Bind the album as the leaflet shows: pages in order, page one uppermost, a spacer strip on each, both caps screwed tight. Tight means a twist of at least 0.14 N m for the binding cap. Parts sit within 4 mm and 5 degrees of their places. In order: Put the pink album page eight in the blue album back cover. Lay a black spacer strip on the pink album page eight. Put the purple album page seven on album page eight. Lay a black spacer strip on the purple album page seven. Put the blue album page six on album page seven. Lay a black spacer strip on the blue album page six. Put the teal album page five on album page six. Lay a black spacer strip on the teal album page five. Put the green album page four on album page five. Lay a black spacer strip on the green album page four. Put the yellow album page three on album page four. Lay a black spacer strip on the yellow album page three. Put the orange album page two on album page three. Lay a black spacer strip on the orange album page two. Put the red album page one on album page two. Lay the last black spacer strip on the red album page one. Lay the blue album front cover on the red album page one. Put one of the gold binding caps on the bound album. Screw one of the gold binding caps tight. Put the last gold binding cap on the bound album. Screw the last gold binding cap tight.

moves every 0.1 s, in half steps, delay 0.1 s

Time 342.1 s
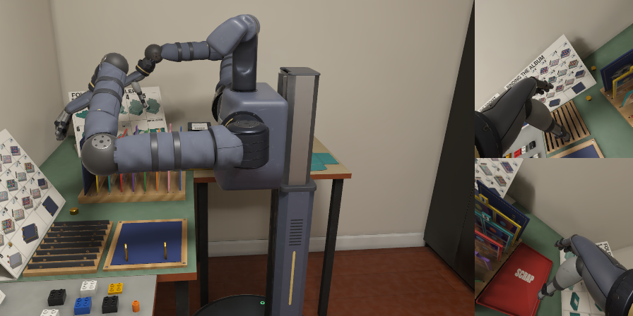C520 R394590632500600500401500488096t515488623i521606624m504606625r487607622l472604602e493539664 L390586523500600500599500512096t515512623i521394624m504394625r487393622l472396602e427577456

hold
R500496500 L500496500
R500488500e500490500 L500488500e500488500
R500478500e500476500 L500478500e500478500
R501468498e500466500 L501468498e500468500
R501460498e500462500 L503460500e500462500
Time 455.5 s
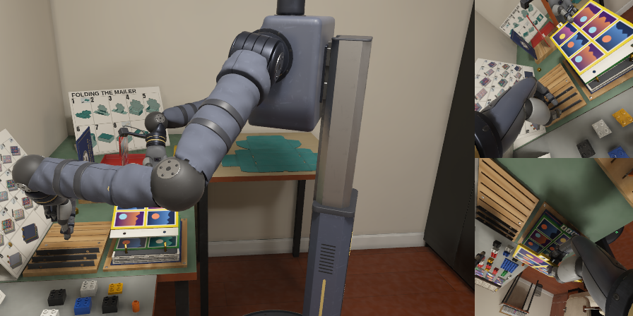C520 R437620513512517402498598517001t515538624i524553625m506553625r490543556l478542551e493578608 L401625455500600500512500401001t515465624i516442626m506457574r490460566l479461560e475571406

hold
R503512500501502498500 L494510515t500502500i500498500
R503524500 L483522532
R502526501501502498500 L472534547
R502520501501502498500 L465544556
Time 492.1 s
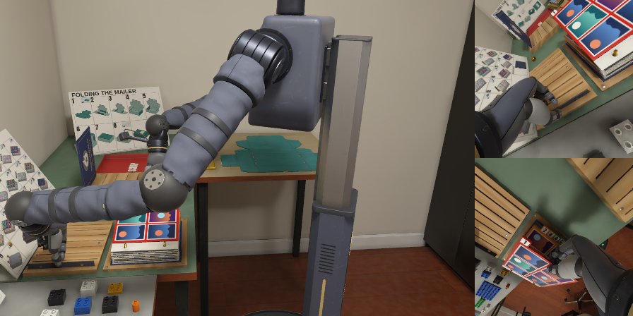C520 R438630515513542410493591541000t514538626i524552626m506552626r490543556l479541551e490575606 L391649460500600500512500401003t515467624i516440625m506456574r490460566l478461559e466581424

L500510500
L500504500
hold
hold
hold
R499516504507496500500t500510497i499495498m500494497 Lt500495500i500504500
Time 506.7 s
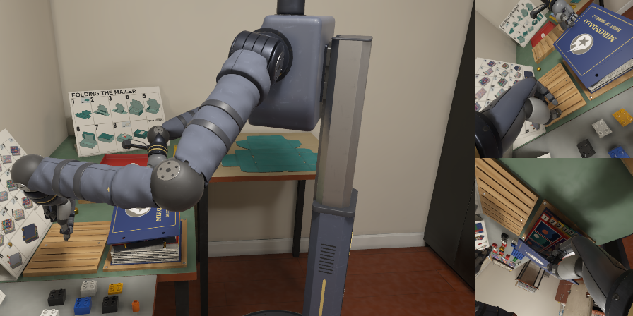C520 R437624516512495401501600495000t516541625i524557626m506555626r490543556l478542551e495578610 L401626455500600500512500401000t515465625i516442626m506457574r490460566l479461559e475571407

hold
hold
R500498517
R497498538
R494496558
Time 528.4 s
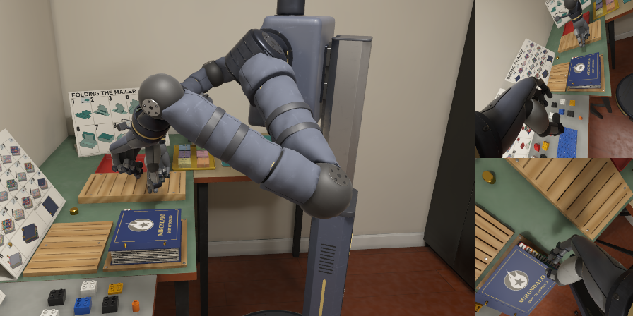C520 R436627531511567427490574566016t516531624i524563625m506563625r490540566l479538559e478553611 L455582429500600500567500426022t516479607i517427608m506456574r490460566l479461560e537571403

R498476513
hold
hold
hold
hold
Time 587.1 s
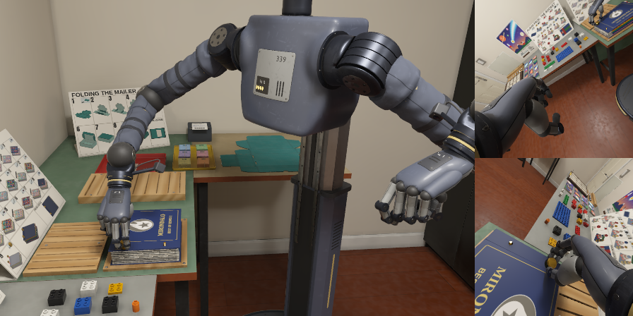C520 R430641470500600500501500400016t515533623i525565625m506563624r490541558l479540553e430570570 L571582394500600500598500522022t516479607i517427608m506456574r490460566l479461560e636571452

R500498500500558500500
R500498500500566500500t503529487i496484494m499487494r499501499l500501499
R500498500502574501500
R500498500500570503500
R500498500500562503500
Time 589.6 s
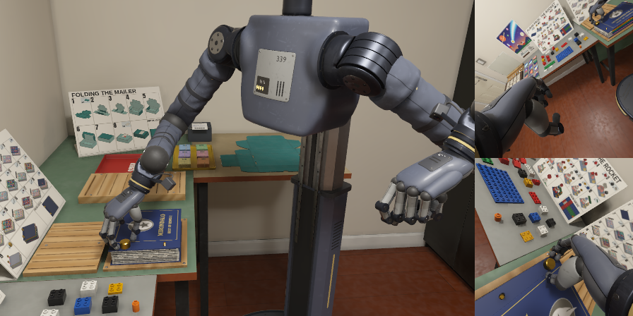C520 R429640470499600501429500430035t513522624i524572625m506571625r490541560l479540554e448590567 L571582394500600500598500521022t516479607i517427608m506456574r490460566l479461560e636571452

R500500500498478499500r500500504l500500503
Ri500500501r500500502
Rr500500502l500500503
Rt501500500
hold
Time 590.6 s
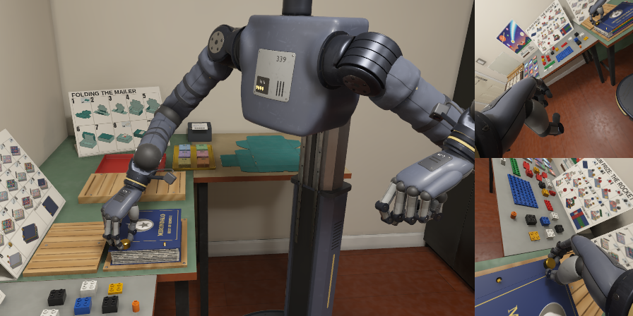C520 R430640470500600500440500420020t515530625i524566626m506563626r490540566l479539560e443585571 L571582394500600500598500522022t516479607i517427608m506456574r490460566l479461560e636571452

R502500501500504500500t502513496i498490497m500493497r500500498l500500498
R501500498500514500500t502520493i498486496m500489496r500500497
R501500498500530500500t503525490i498483495m500487494l501500497
R502498501500542500500t504526490r500500497e527528478
R502498501500546500500t505525491i497485496m499489495r500500497l501501497
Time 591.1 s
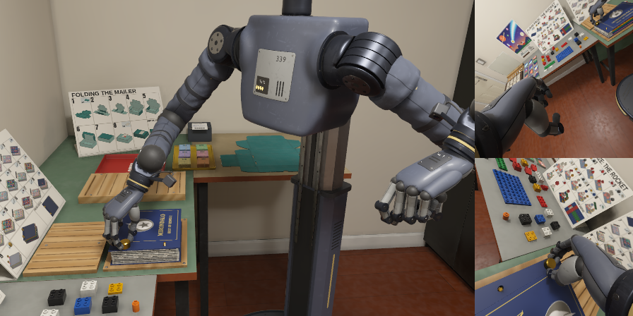C520 R430640470500600500428500431016t513532624i525564626m507561625r490540563l479539557e446588569 L571582394500600500598500522022t516479607i517427608m506456574r490460566l479461560e636571452

R501498498500546500500t506522492i496486496r500500497
R501498498500546500500t508520493i497487496m499490496r500500497l500500498
R503496500502546501500t509518494i498489496m500493497r500501497l500500498
R503496500502546501500t509516495i498490497m500494498l500500498
R502496497500536500500t509513496i497491497m500498499r500501498l500501498
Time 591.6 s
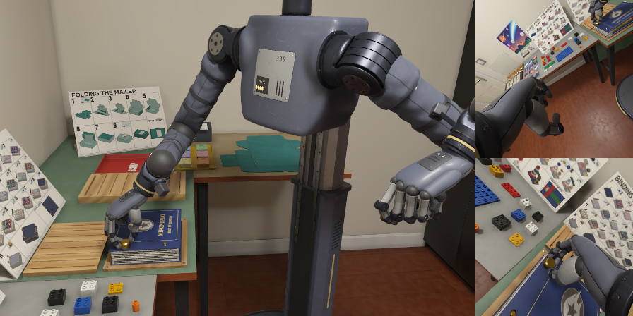C520 R430640470500600500405500468012t511533623i525564626m506558624r490541559l479540553e455596561 L571581394500600500598500521022t516479607i517427608m506456574r490460566l479461560e636571452

Rt509511496m500499499r500501498
Rt510510497i498492497m500499499l500501499
R500496497t511510497r499501499l500501499
Rt511513496i497489497m500497499r499501499
Rt504507499i498494499m500499500
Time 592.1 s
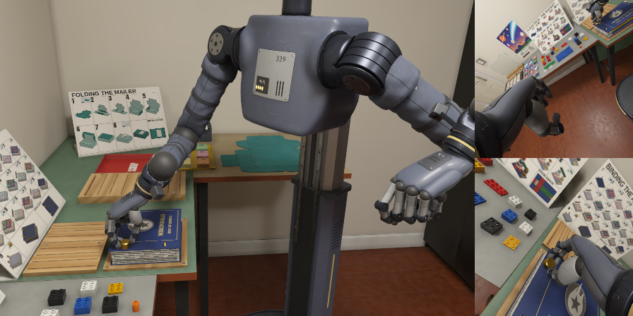C520 R430640470500600500402500479014t513532624i525565625m506559624r490542556l478541551e458599557 L571581394500600500598500521022t516479607i517427608m506456574r490460566l479461560e636571452

R500496497500498500500t498501500i500500501m500499500r501499500l500499501e490496500
R500498497500494500500t498499500i500501500m500501500
R498498499500492500500t499498499i500503499m500503499
R498498499500474500500t500497499i500504499m500504499
R500500500500446500500t502493500i500507500m500510501r500499502l501500502
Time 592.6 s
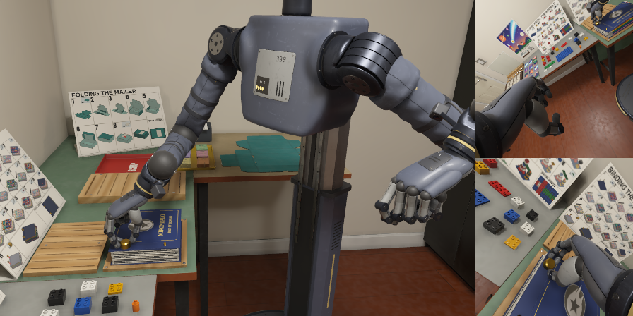C520 R430640470500600500404500473020t511529624i524567626m506561624r491541556l478541552e457598558 L571582394500600500598500522022t516479607i517427608m506456574r490460566l479461560e636571452

R500500500500422500500t504491500m500512501r499499504l501498503
R499500502501408498500t503494501i499503500m501508501l501499505e431432558
R498498503500424500500r500500506
R498498503498464499500t501500501l500500503
Rr500500504
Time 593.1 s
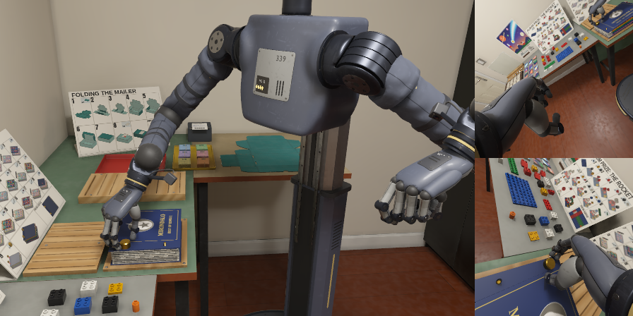C520 R430640470499600500441500419037t514521624i524573626m506573625r490540563l479539557e443585570 L571581394500600500598500522022t516479607i517427608m506456574r490460566l479461560e636571452

Rt501500500i500499500l500500502
hold
Rr500500501
Rt500505500i500495500m500496500
Rt500512500i500488500m500489500
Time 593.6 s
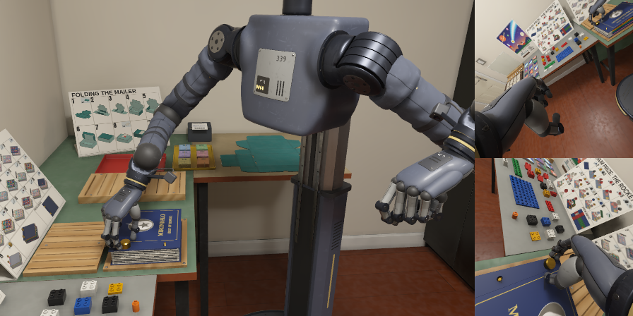C520 R430640470500600500442500419036t515521625i524572626m507573625r490540566l479539559e443584571 L571582394500600500598500522022t516479607i517427608m506456574r490460566l479461560e636571452

R500500500500502500500i500492500m500489500
R500500500500504500500t501507498i499496499m500498499r500500499
R502502501500504500500t502515494i498492496m499497497r500500497l500500498
R500500500500504500500t502519493i498490496m499495497l501500497
R500498500500508500500t501510497i499493498m500498499r500500497
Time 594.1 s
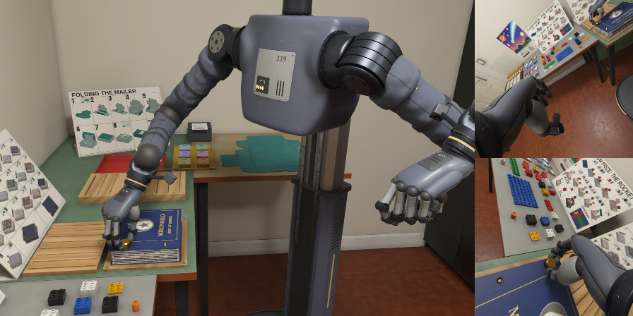C520 R430640470500600500440500420018t515532623i524566625m506564624r490540564l479539558e443584571 L571582394500600500598500522022t516479607i517427608m506456574r490460566l479461560e636571452

R498498499500522500500t502516495i499488497m500494498r500500497l501501497
R500498500500538500500t503519493i498486496m500493497r500500497
R500498500500544500500t504521492i498485496m500492497r500500497l500500498
R500500500502546501500t505522492m500491497r500500497l500500498
R500498500502546501500m500492498l500500498
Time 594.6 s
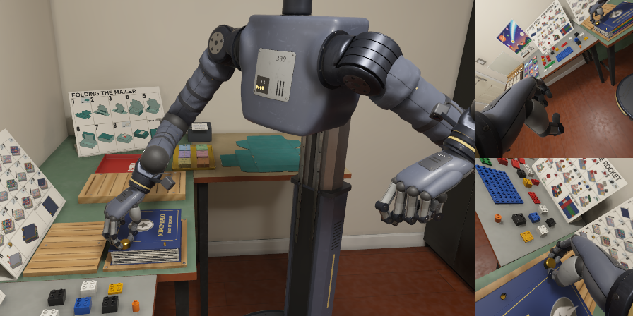C520 R430640470500600500419500441016t512532623i525565625m506562623r490540560l479540554e449590567 L571582394500600500598500522022t516479607i517427608m506456574r490460566l479461560e636571452

R501498498500546500500t508525490i497484495m499492497r500501498l500501498e528528463
R502498497500546500500t509528489i496483494m499491496
R502496497502542501500t511529487i496482493r499501499l500501499
R501496498502526501500t512528488i496481493m500491496r499501499l500501499
Rt513525490i496483494m500493497
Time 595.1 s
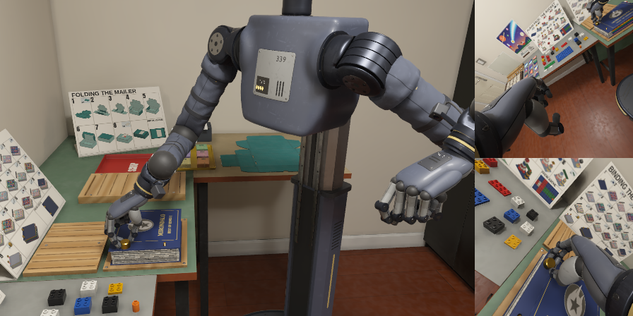C520 R430640470500600500403500478011t508535622i525564625m505559623r490541557l479541552e457598558 L571582394500600500598500521022t516479607i517427608m506456574r490460566l479461560e636571452

Rt514522492i496484495m500494498r500501499
Rt514520493i496485496m500496499r500502499
Rt511514496i497489497m500497499r500501499
R500496497500496500500t503505499i499496499m500499499r500499500
R500498497500492500500t499500499i500500499m500500499
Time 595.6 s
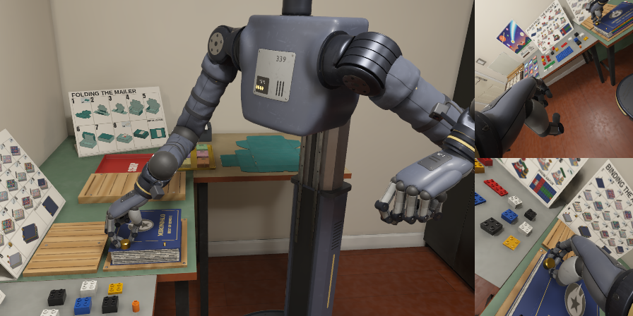C520 R430640470500600500402500478013t509534623i525564626m506559624r490543556l478542551e458598557 L571581394500600500598500521022t516479607i517427608m506456574r490460566l479461560e636571452

R500498497500490500500t500499499i500502499m500502499
R501500498500488500500t501498500i500503500m500503500
R503500500500486500500t501497500i500505500m500504500
R502496501500488500500t504489501i500509500m500512501r500499502l500498504
R499474502t506489501i499506500m501514502r500499506l500499503
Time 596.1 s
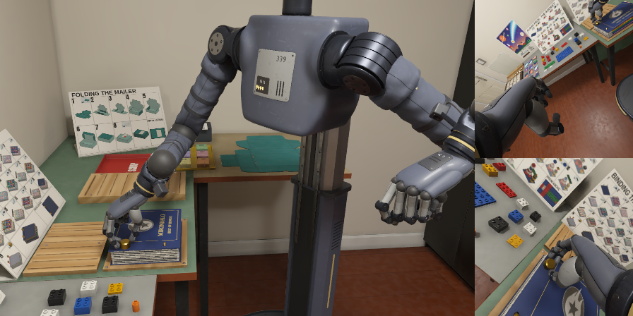C520 R430640470500600500405500468022t508529623i525569625m505564623r490541556l478542551e456597559 L572582394500600500598500522022t516479607i517427608m506456574r490460566l479461560e636571452

R493452510503504500500t505493501i499503500m501508502r500499505l500498506
R467454540510524503500l501499504e480490500
R438464573516542505500r500500502l501499504
R420474590517550500500t501500500m500499500r500500502
R415482597514550495500r500500502
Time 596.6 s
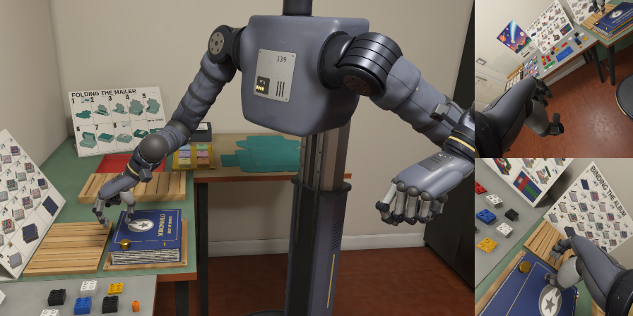C520 R421629481498600508401500487038t514520624i524574625m506574625r490540563l479539558e452595560 L572582394500600500598500522022t516479607i517427608m506456574r490460566l479461560e636571452

R411488596506542485500r500500502l500500501
R409490592497536478500r500500502e476470542
R409494592488526473500
R411502596482518471500
R416508602479510474500
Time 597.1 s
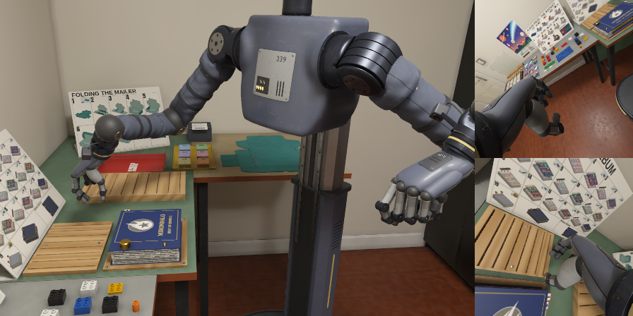C520 R397627507521598504404519520038t515520624i524574625m506573625r490540565l479539560e447588570 L571582394500600500598500522022t516479607i517427608m506456574r490460566l479461560e636571452

R422510604478504479500
R427512605481500486500
R427512605484498491500
R431514603488496499500
R433514602491492506500
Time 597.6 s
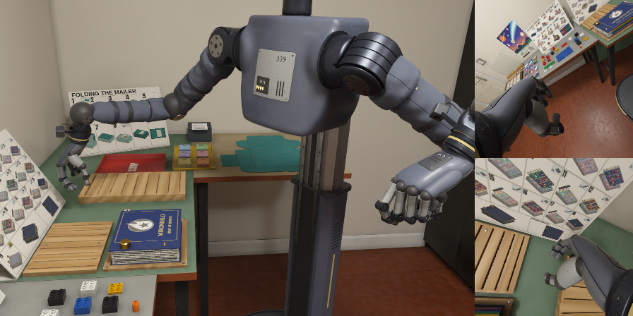C520 R376630535536592486409538517038t515520624i524574625m506573625r490540566l479539560e446579585 L571582394500600500598500522022t516479607i517427608m506456574r490460566l479461560e636571452

R430514597496490512500
R423516592500490520500
R416522582506490529500
R411526569510488537500
R406532539514488545500
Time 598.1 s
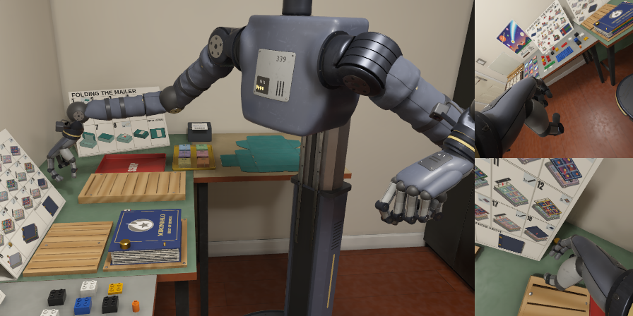C520 R354635560521597488403522507038t515520624i524574625m506573625r490540566l479539560e444574589 L571582394500600500598500522022t516479607i517427608m506456574r490460566l479461560e636571452

R406536509517488548500
R424530491516490539500
R446520485511494528500
R474510488505496516500
R493504492
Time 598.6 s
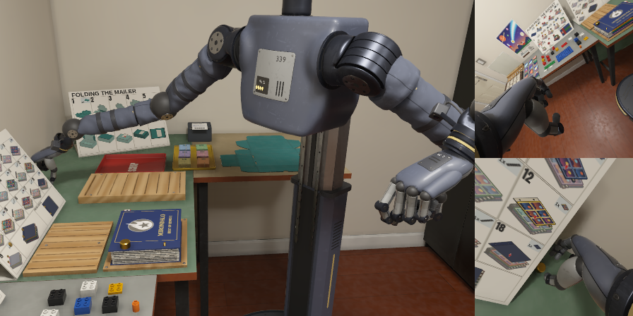C520 R333642563489599499401489499038t515520624i524574625m506573625r490540566l479539560e439577578 L571582394500600500598500522022t516479607i517427608m506456574r490460566l479461560e636571452

hold
hold
hold
hold
R501500496
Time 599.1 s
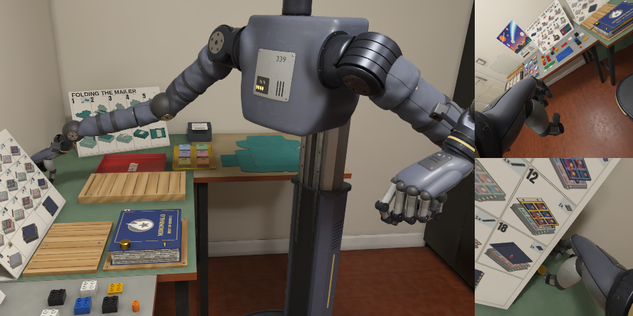C520 R333643562488599500401488498038t515520624i524574625m506573625r490540566l479539560e439577577 L571582394500600500598500522022t516479607i517427608m506456574r490460566l479461560e636571452

R502498494
hold
R500500500
hold
hold
R500518500
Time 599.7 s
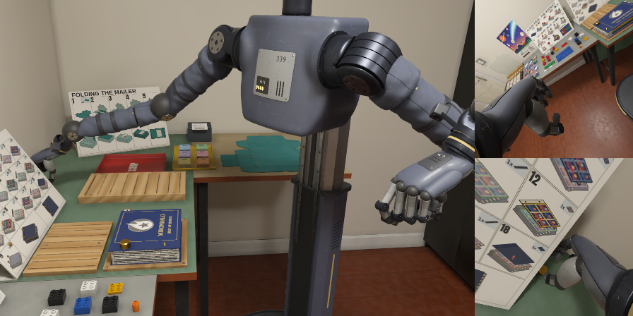C520 R333643562488599500401488498038t515520624i524574625m506573625r490540566l479539560e439578577 L571582394500600500598500522022t516479607i517427608m506456574r490460566l479461560e636571452

R500536500
R500542500
R500536500
R500528500
R500522500
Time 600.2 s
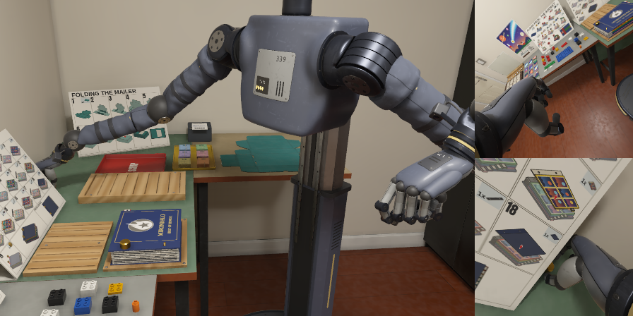C520 R333651562488599500401488498038t515520624i524574625m506573625r490540566l479539560e438579572 L571582394500600500598500522022t516479607i517427608m506456574r490460566l479461560e636571452

R500512500
hold
hold
hold
R500504500t501507501i500491500m500491500
Rt500511501i500488500m500488500
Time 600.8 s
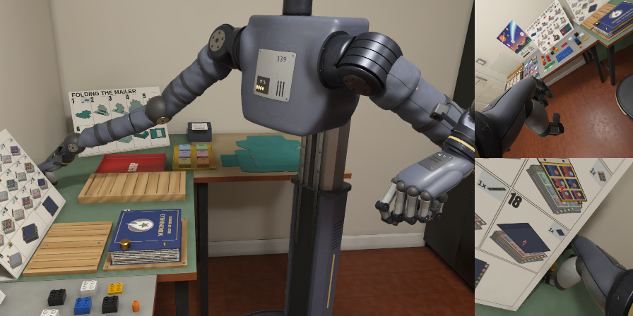C520 R333653562488599500401488498038t515520624i524573625m506573625r490540566l479539560e436579570 L572582394500600500598500522022t516479607i517427608m506456574r490460566l479461560e636571452

Rt501506500i500495500m500499500
Rt501510498i499496499m500496498l500500499
Rt502517495i499493498m499492497r500500497l501500497
Rt503526491i498487496m499485495
R500488500t502526490i498486495m499486495r500500497l501501497
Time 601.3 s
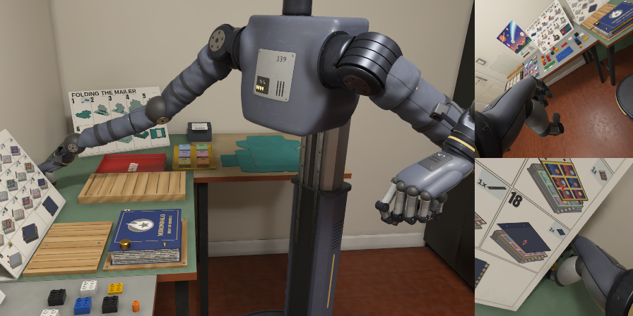C520 R333653562488599500401488498018t515530624i524563625m506564625r490540564l479539558e436579570 L572582394500600500598500522022t516479607i517427608m506456574r490460566l479461560e636571452

R499460502t502526490r500500497l501500497
R513440512506488499500t502524491l500500498
R544436531511466496500t501523491i498488496m500488495r500500497l500500498
R572446531515448494500t501522492i498489497m500489496r500500497l500500498
R584458515516436492500t501520493i498490497m501490496l500501498
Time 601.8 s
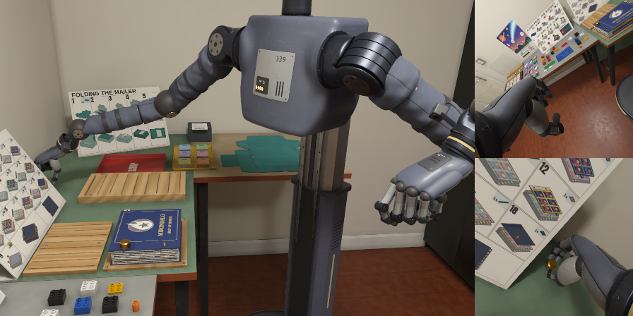C520 R339641566489599504402490481016t516531624i524562625m505563625r490540560l479539554e442576583 L571582394500600500598500521022t516479607i517427608m506456574r490460566l479461560e636571452

R584470488513430490500t500518494i498491497r500501498l500501498
R578474459513430490500t500517494m500491496
R574476438510428493500t500515495i499492498m500491497l500501499
R574480425508428493500i499493498m500492497r499501499
R573484415505428494500l500501499
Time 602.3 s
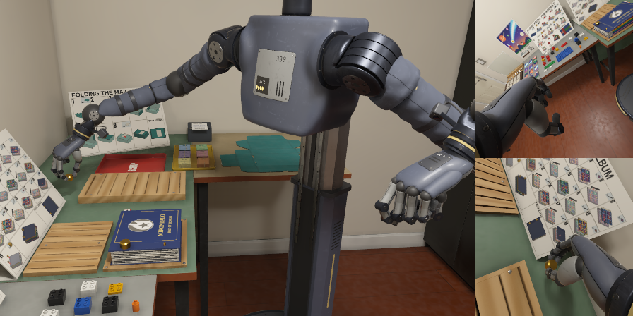C520 R361634557491599511434502425017t515531624i524562625m506563625r491541557l478541552e448562603 L571582394500600500598500522022t516479607i517427608m506456574r490460566l479461560e636571452

R575488409505428494500t500515496r500501499
R577490408504428495500r500502499
R578490406501426496500
R581494405500426497500
R585496406498428499500t500514496i499494498
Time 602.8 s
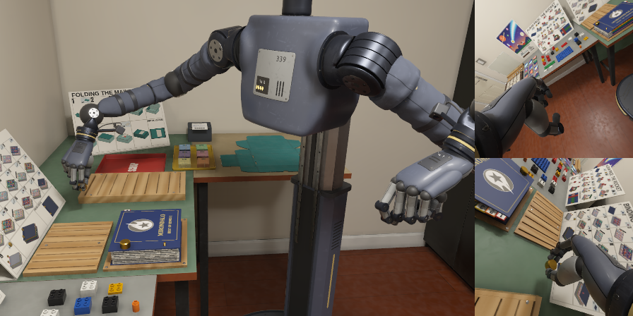C520 R382631533488599508496508400017t515530624i524562625m506563625r490543556l478542551e446562601 L571582394500600500598500522022t516479607i517427608m506456574r490460566l479461560e636571452

R587496410497428498500m500493497
R586496415497428498500t500513496
R590498420497428498500
R592500427497428498500
R590502433497428498500
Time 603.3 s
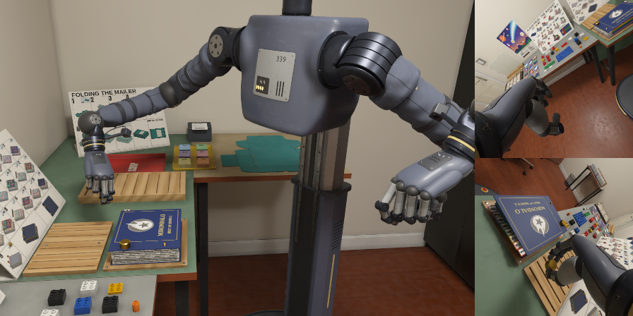C520 R406631509487599498560506420017t515530624i524562625m506564625r490543556l478542551e442570591 L571582394500600500598500522022t516479607i517427608m506456574r490460566l479461560e636571452

R588502439497428498500
R585502443500428497500
R582500444501430498500t500514495m500492497
R578500446504430498500
R574500445505430496500
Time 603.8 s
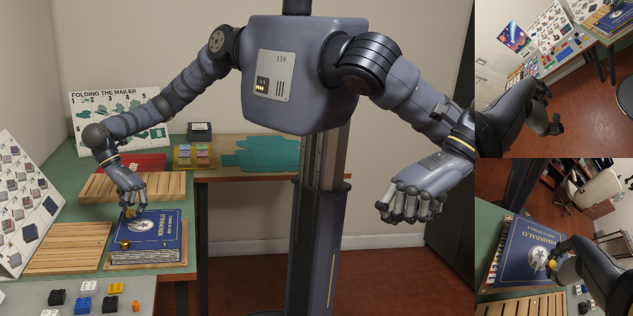C520 R430631493493599490597505477017t515530624i524562625m506563625r490543556l478542551e438578574 L571582394500600500598500522022t516479607i517427608m506456574r490460566l479461560e636571452

R566498445508430496500t501516495i498493498m499491496
R565496444511430496500t501518495m499490496e481506388
R560494443511432496500t501519494i498492497e471482386
R555492444512434494500e470466383
R543492452511444496500t501518494e479464394
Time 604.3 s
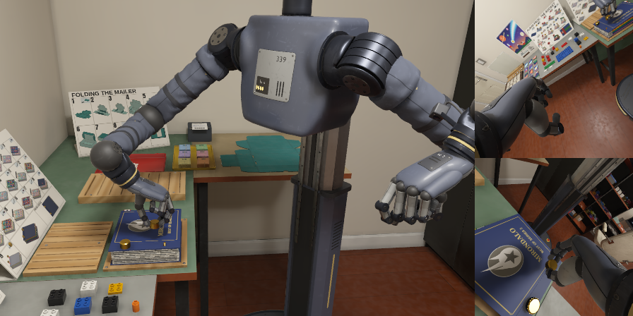C520 R449631478501600497591500543017t515531624i524562625m505563625r490543556l478542551e433580545 L571582394500600500598500522022t516479607i517427608m506456574r490460566l479461560e636571452

R531494466508460496500e489468422
R517500480505476496500e494476451
R505506494501490498500e494486478
R500508500e494492495
R499508502e494492498
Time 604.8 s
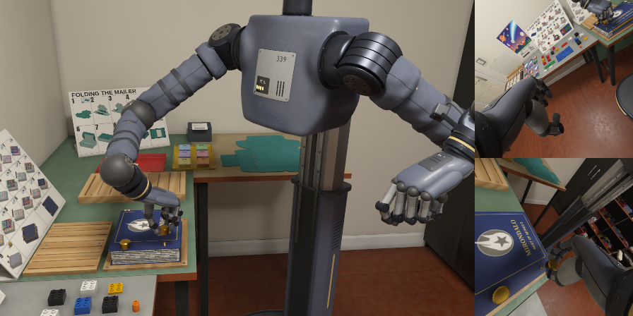C520 R455631471504600503575495565017t515531624i524562625m505563625r490543556l478542551e429573527 L572582394500600500598500522022t516479607i517427608m506456574r490460566l479461560e636571452

R499506502e494490498
Re494490498
hold
hold
hold
Rt501519494m500489496
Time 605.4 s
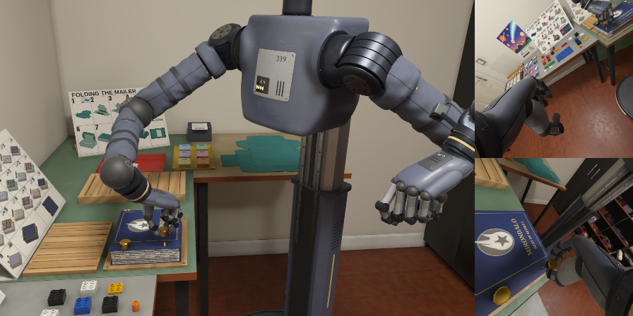C520 R454632471504600503576495565017t515531624i524562625m505563625r490543556l478542551e428571526 L571582394500600500598500522022t516479607i517427608m506456574r490460566l479461560e636571452

R500500503
hold
R500500503
hold
hold
Rt500518494m501490495
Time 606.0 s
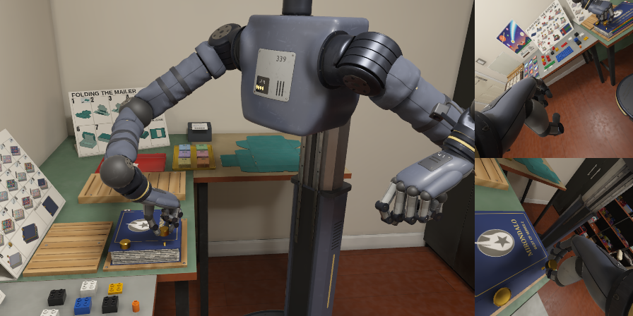C520 R454632472504600503576495565017t515531624i524562625m505563625r490543556l478542551e428571527 L571582394500600500598500522022t516479607i517427608m506456574r490460566l479461560e636571452

R502508501
R499522504499500494500
R499530504
R499526502500500497500
R499518502t502519494m499489496
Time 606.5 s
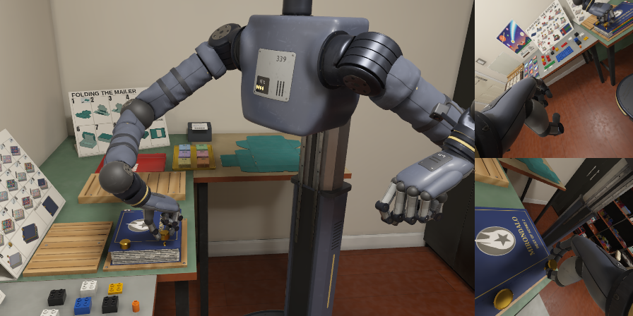C520 R454636472507600503576493565017t514531624i524561625m507564625r490543556l478542551e429572527 L571582394500600500598500522022t516479607i517427608m506456574r490460566l479461560e636571452

R497510500
R500504497
R501502496
R504504498
R504502501
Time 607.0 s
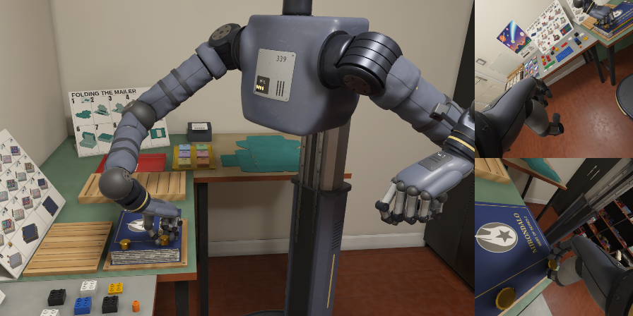C520 R454639472507600503576493565017t515531624i524562625m506564625r490543556l478542551e430573526 L572582394500600500598500522022t516479607i517427608m506456574r490460566l479461560e636571452

R502500504
R498500506
hold
R499502502
R500504500
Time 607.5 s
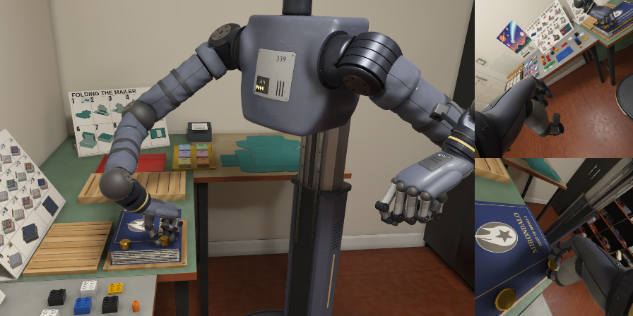C520 R454639472507600502576493565017t514530624i524561624m506563625r490543556l478542551e430574527 L572582394500600500598500522022t516479607i517427608m506456574r490460566l479461560e636571452

R500504500
hold
Rt501518494i499493498
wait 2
R500502503500516500500
R500504503500536500500
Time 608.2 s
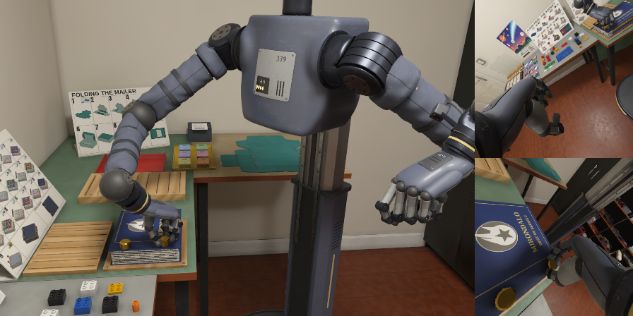C520 R454640472507600502576493565017t514531624i524561625m506563625r490543556l478542551e430574527 L572582394500600500598500522022t516479607i517427608m506456574r490460566l479461560e636571452

R500502503498556499500e493504550
R502502504498574499500
R502502504500592500500
R505502504500604500500
R505502504498604499500
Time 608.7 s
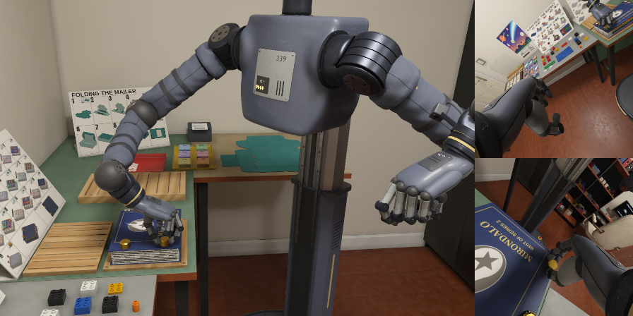C520 R455640473507600498599494513017t514531624i524561625m506563625r490543556l478542551e429576542 L571582394500600500598500522022t516479607i517427608m506456574r490460566l479461560e636571452

R505502504498600499500t503518494i498493498m500489495e515498601
R504502501498590499500
R504502501498578499500
R504502501498568499500
R504502501498560499500
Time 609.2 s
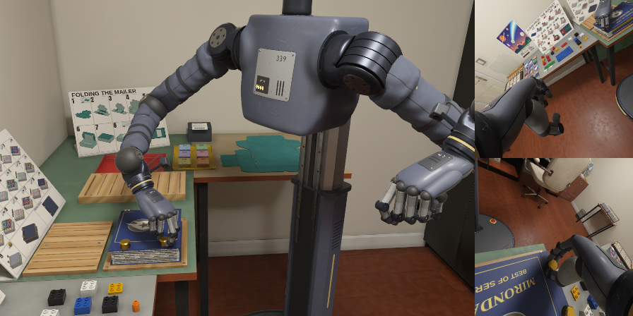C520 R455640473502600493573494432017t514530624i524561625m506563625r490543556l478542551e433576567 L572582394500600500598500522022t516479607i517427608m506456574r490460566l479461560e636571452

R504500501498554499500
R503502500500550500500
R504502501500550500500
R506502499500554500500
R506502499500560500500
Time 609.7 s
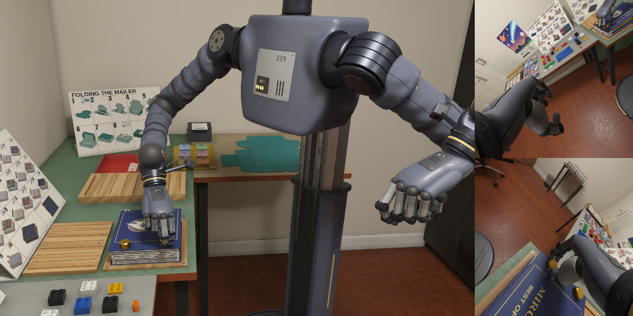C520 R455640473499600493530493405017t514531624i524561625m506564625r490543556l478542551e440578576 L571582394500600500598500522022t516479607i517427608m506456574r490460566l479461560e636571452

R504502498500568500500
R505502496500576500500t505518495
R502502497500584500500
R502502497500594500500
R501502496499602502500
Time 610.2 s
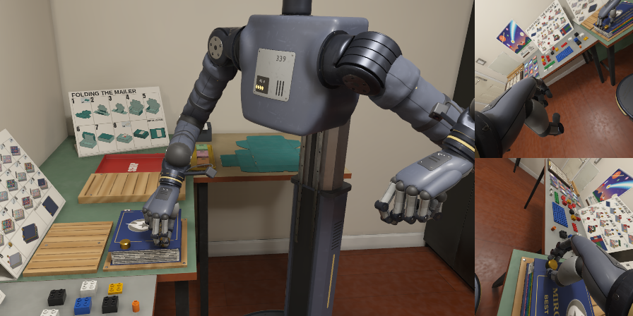C520 R456640472495600495465493406017t514530624i524561625m506563625r490543556l478542551e464594578 L571581394500600500598500521022t516479607i517427608m506456574r490460566l479461560e636571452

R501502496502608501500e648554416
R501502496502602501500e588534409
R502502497500564503500e532516441
R501502498500524503500
hold
